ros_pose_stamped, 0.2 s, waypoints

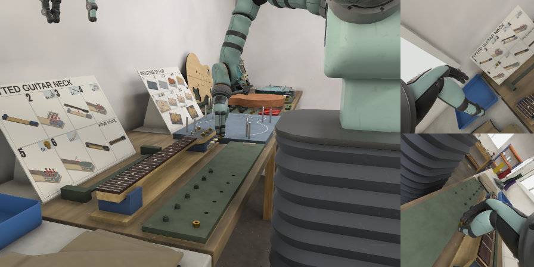R 356 -214 81, 0 1 -100, -9 100 1, 6, tips 12 30 104, 20 48 105, 6 49 105. L 502 254 390, 0 0 -100, -100 0 0, 70, tips 12 2 105, 18 -80 105, 3 -81 105. Base. Camera 77 774 329, 32 -92 -24, -94 -33 0
right_pose: {position: {x: 0.3559, y: -0.2137, z: 0.0810}, orientation: {x: -0.044, y: 0.999, z: 0.004, w: 0.002}}
right_gripper: {position: 0.0058}
right_thumb: {thumb_x: 0.0124, thumb_y: 0.0303, thumb_z: 0.1043}
right_index: {index_x: 0.0201, index_y: 0.0482, index_z: 0.1048}
right_middle: {middle_x: 0.0059, middle_y: 0.0492, middle_z: 0.1052}
left_pose: {position: {x: 0.5015, y: 0.2543, z: 0.3897}, orientation: {x: -0.706, y: 0.708, z: -0.002, w: 0.001}}
left_gripper: {position: 0.0698}
left_thumb: {thumb_x: 0.0122, thumb_y: 0.0020, thumb_z: 0.1047}
left_index: {index_x: 0.0175, index_y: -0.0802, index_z: 0.1053}
left_middle: {middle_x: 0.0034, middle_y: -0.0806, middle_z: 0.1054}
base: {forward: 0.0000, left: 0.0000, turn_left: 0.000}

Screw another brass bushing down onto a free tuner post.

right_pose: {position: {x: 0.3686, y: -0.2254, z: 0.0836}, orientation: {x: -0.053, y: 0.999, z: 0.004, w: 0.002}}
right_gripper: {position: 0.0000}
right_thumb: {thumb_x: 0.0130, thumb_y: 0.0388, thumb_z: 0.1012}
right_index: {index_x: 0.0189, index_y: 0.0447, index_z: 0.1040}
right_middle: {middle_x: 0.0058, middle_y: 0.0444, middle_z: 0.1031}
left_pose: {position: {x: 0.5014, y: 0.2544, z: 0.3892}, orientation: {x: -0.706, y: 0.708, z: -0.002, w: 0.001}}
left_thumb: {thumb_x: 0.0123, thumb_y: 0.0020, thumb_z: 0.1048}
left_index: {index_x: 0.0175, index_y: -0.0803, index_z: 0.1053}
left_middle: {middle_x: 0.0034, middle_y: -0.0808, middle_z: 0.1054}
base: {forward: 0.0001, left: 0.0001, turn_left: 0.000}
